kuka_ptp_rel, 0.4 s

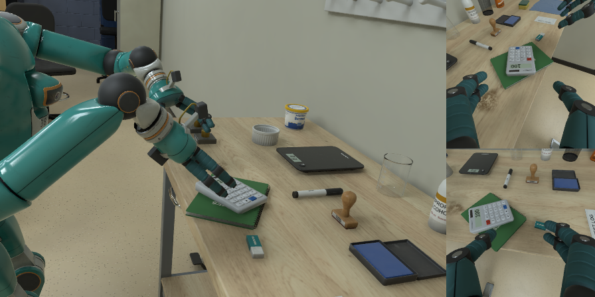R joints 14 60 30 113 -112 80 -89, 482 -468 131, 72 15 -68, 19 -98 -1, 79, tips 0 -50 145, 12 47 147, -12 47 147. L joints 84 22 -58 96 -129 57 -66, 495 -205 126, 39 -69 -60, -90 -43 -9, 110, tips 0 64 145, 12 -63 147, -12 -63 146. Torso joints 469. Camera 263 -1123 454, 31 88 -36, 95 -30 9

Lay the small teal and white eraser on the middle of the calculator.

R: PTP_REL {A1 3.44, A2 -5.39, A3 -9.29, A4 -8.31, A5 -17.82, A6 -8.90, A7 1.70}
R: GRIP(80.3)
L: PTP_REL {A1 -0.04, A2 0.04, A3 0.02, A4 0.01, A5 0.06, A6 -0.01, A7 -0.05}
